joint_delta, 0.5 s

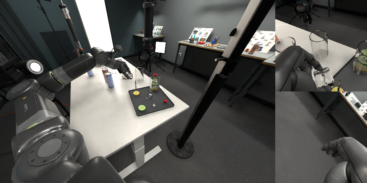R joints 29 110 10 107 108 -82 20, 356 -429 300, 0 0 -100, 100 0 0, 96, tips 15 -12 123, 21 106 124, 4 106 125, -13 107 122, -28 104 102. L joints 83 92 -63 106 85 -60 57, 472 458 164, 26 -43 -86, -86 -52 0, 16, tips 16 -26 124, 15 -70 125, 6 -45 63, -10 -43 56, -22 -42 51. Torso joints 261. Base. Head 39 36. Camera 93 56 462, 59 52 -62, 63 -77 -4

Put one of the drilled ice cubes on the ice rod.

R501500500500500499500500 L493462503524447492568485t501478494i503523493m500500500r500500500l500500500 B500500500 E500500
